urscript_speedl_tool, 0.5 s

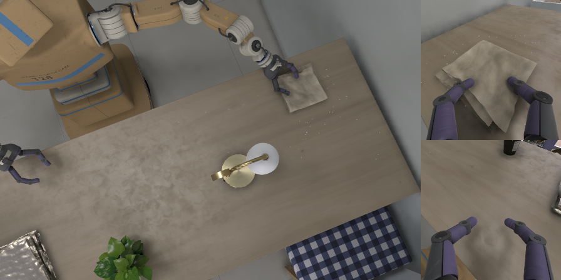R -592 1101 75, 62 70 -36, -51 0 -86, 50, tips 0 -33 146, 0 33 146. L 317 1171 420, 73 55 -40, -48 0 -88, 60, tips 0 38 146, 0 -38 147. Camera 1937, 0 99 17, 100 0 0

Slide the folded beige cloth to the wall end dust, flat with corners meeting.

speedl(in_tool([0.000, 0.000, 0.000, 0.00, 0.00, 0.00]), a=5) # right
rq_move(154) # right
set_thumb([0.000, 0.000, 0.000]) # right
set_index([0.000, 0.000, 0.000]) # right
speedl(in_tool([-0.001, 0.000, 0.002, 0.00, 0.00, 0.00]), a=5) # left
rq_move(131) # left
set_thumb([0.000, 0.000, 0.000]) # left
set_index([0.000, 0.000, 0.000]) # left
